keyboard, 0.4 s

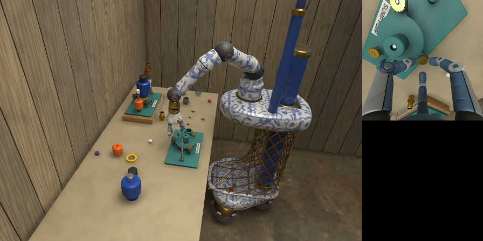R -14 943 1214, 1 100 0, -100 1 1, 33, tips 0 -25 147, 21 12 147, -21 12 147. Base. Camera 1042, 2 57 82, 100 -3 0

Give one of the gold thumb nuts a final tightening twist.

> f6
